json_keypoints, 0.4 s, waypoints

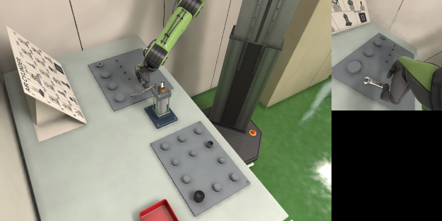R 369 -427 37, 17 7 -98, -64 -75 -16, 9, tips 18 30 107, 17 65 108, 6 43 74, -10 40 66. Base. Camera 1134 -62 881, -61 -20 -77, -35 94 3
{"arm": {"points": [348.9, -435.6, 155.3, 378.5, -416.1, 39.7, 359.7, -438.1, 34.9], "thumb": [17.5, 29.8, 106.6], "index": [17.4, 65.1, 107.8], "middle": [6.4, 43.2, 73.7], "ring": [-9.7, 40.3, 65.9]}, "base": [0.0, 0.0, 0.000]}

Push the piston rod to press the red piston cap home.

{"arm": {"points": [350.7, -440.3, 172.0, 375.3, -418.8, 55.5, 357.9, -443.3, 51.3], "thumb": [17.6, 29.5, 106.7], "index": [17.3, 65.0, 107.7], "middle": [6.4, 43.3, 73.9], "ring": [-9.7, 40.3, 66.0]}}
